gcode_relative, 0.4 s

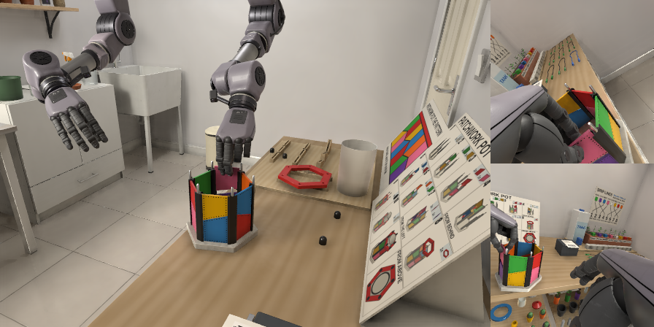R 349 12 182, -16 43 -89, 63 73 24, 96, tips 15 -12 123, 26 105 124, 5 106 125, -16 106 122, -40 102 103. L 268 303 129, 8 -1 -100, -98 -19 -7, 0, tips 15 -39 124, 21 -53 125, 5 -52 125, -12 -43 56, -28 -40 51. Base. Camera 865 598 426, -85 -35 -39, -39 92 2

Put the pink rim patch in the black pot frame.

T2 G91 G1 X0.4 Y-0.9 Z-9.8
